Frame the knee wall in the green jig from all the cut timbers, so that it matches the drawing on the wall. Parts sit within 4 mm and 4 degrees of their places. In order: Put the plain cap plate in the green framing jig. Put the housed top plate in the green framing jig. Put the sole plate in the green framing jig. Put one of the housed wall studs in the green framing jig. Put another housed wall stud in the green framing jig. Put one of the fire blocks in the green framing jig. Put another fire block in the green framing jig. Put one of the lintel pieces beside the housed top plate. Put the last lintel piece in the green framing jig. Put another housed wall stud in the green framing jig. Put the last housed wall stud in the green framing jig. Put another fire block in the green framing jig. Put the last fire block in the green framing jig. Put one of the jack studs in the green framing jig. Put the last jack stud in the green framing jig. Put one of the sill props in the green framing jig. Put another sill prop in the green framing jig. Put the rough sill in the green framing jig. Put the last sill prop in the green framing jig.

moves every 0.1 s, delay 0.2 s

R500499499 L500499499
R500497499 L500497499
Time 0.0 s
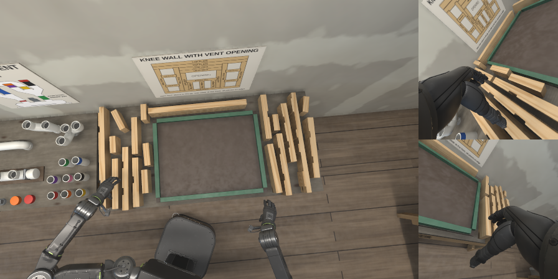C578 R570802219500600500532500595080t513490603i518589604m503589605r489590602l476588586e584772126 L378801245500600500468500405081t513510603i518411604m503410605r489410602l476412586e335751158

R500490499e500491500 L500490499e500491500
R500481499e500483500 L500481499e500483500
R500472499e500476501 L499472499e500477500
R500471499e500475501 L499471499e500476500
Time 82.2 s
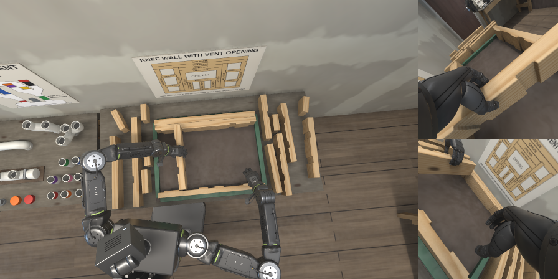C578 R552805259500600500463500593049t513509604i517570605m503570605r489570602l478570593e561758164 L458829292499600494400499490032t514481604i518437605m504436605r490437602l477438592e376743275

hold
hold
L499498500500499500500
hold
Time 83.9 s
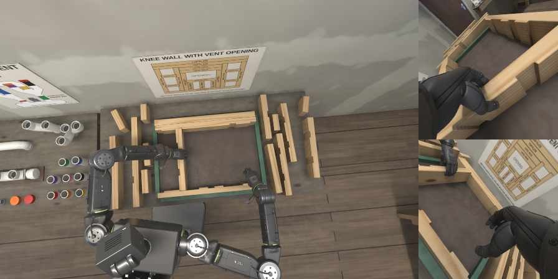C578 R552805259500600500463500593049t513509604i517570605m503570605r489570602l478570593e561757164 L457847290499600496400499493032t513481604i518437605m504436605r489437602l477437592e380754277

Ll501504500
hold
hold
R502500500500502500500 L498501499t501481495i499510498m500505499r500502500l500502500
R506501502500506500500 Lt500499500i500500501m500501500r500500501l500499500
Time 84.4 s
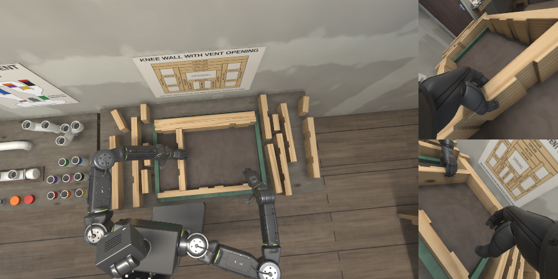C578 R552805259500600500463500593049t513509604i517570605m503570605r489570602l478570593e561757164 L457848290499600496400498494032t514481604i518436605m504436605r489437602l478438591e379756277

R512504504500511500500 L499500499t500501500i500499500m500499500r500499500
R517506506500516500500 L499498499t500501500i500499500m500499500r500498500l500498500
R522507508500519500500 L499494499t500501500i500499500m500498500r500498499l500498500
R525508509500521499500 L498488499t500502500i500498500m500497500r500497500l500497500
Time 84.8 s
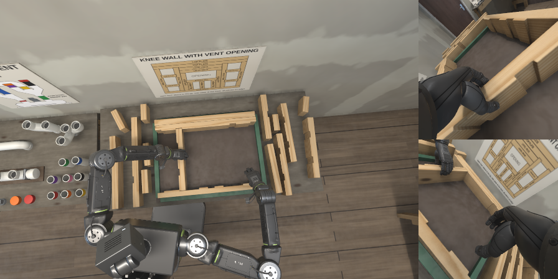C578 R554806260499600500469500595049t513509604i517570605m503570605r489570602l478570593e561757164 L457848290499600496400498494036t513483605i518435606m504435605r489435603l477437591e379756277

R525508510501522499500 L498482499t500510500i500492500m500492500r500493500l500493500
R525508510501522499500 L498476499501500500500t500509500m500494500r500495500l500494500
R525508510501522499500 L498467498502500499500t499505500i500497500m500497500r500498500
R526508510500522499500 L495460497503499499500i500502500m500502500r500501500
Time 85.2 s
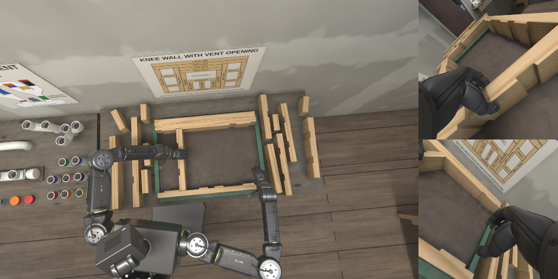C578 R563809264499600500496500600049t513509604i517570605m503570605r489570602l478570593e562757167 L456844290499600497400498494048t513489605i518429606m504429605r489430602l477430592e378752276

R526508510500523499500 L482460496502496499500i500504500m500503500
R526508509500523500500 L467465495501493499500
R525508509501523499500 L451473495501489499500
R524508509501522499500 L439479496500487499500
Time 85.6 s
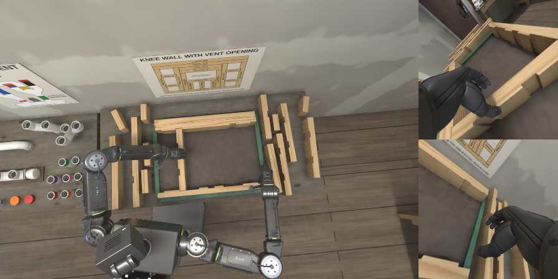C578 R573813267499600500522500597049t513509604i517570605m503570605r489570602l478570593e563757171 L453831290500600500400500491049t512491605i518430606m504430605r489429602l477429591e373738273

R524509509500522499500 L433482496499486500500e446477475
R525509509500522499500 L431484496499486500500e429496471
R525509509500523499500 L432486496500485501500e421510466
R525508509500523499500 L433487495500485501500e420521460
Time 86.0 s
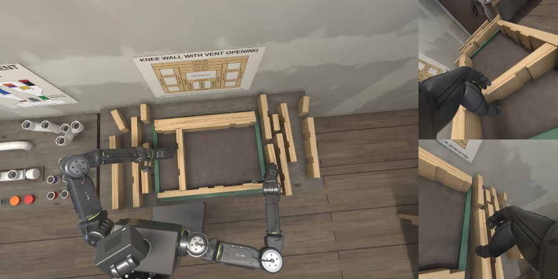C578 R581816270499600500545500590049t513509604i517570605m503570605r489570602l478570593e564758175 L436824289501600500402501478049t512491605i518430606m504430605r489430602l477429591e363728267

R525508509500523499500 L434488495500485501500e422526452
R525509510500522499500 L434489494500485500500e428535445
R526510510500522499500 L434488494499485500500e433544437
R526510510500522499500 L433487495499485500500e441553431
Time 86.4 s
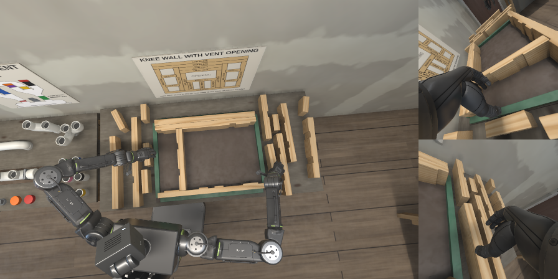C578 R591819274499600500570501572049t513509604i517570605m503570605r489570602l478570593e565761184 L410819288501600501409501459049t512491605i518430606m504430605r489430602l477429591e329736248

R525509511500523499500 L431487494499485501500e452558427
R526508511500523499500 L430488493499485501500e465557427
R526508510500523499500 L429488493499485501500e477551431
R526507509500522499500 L429487493499485501500e487540439
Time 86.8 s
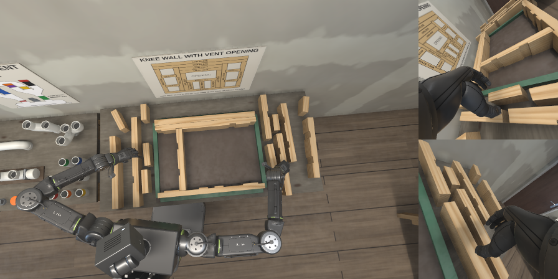C578 R599823278499600500584501554049t513509604i517570605m503570605r489570602l478570593e565763192 L390815286502600501416502445049t512491605i518430606m504430605r489430602l477429591e313750230

R526508509500522499500 L429486494499485501500e494531446
R525511509500521499500 L429487494499485502500
R521516507500518499500 L430487495499485501500
R515521505500514499500 L435489496500486501500
